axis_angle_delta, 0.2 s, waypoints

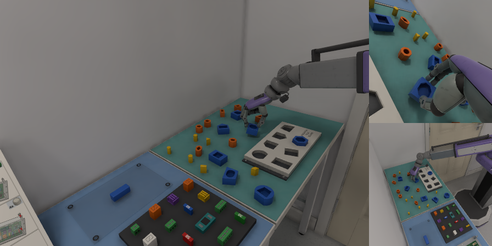R 679 -271 797, 0 -1 -100, 89 46 0, 32, tips 15 24 122, 23 72 123, 6 70 123, -8 29 69, -16 30 59. Base. Camera 278 510 1272, 63 -62 -47, -72 -69 -6

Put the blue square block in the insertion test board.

position: -1.8 0.3 1.4; rotation: 0.32 0.95 0.00 1.5; gripper: 1.7; thumb: 0.2 2.0 -0.6; index: 0.0 -0.3 0.0; middle: -0.1 -1.3 -0.4; ring: 0.0 0.0 -0.4; little: 0.0 0.1 -0.2
base: 0.0 0.0 0.0
